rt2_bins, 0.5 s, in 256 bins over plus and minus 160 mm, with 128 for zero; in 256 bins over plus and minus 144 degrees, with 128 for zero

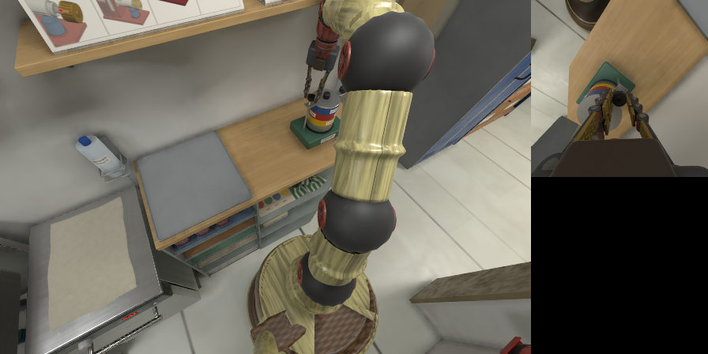R 579 -325 248, 6 0 -100, 74 68 4, 28. Base. Camera 38 156 775, 47 -24 -85, -46 -89 0

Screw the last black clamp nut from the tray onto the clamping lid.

0 129 130 126 128 128 128 255 128 128 128
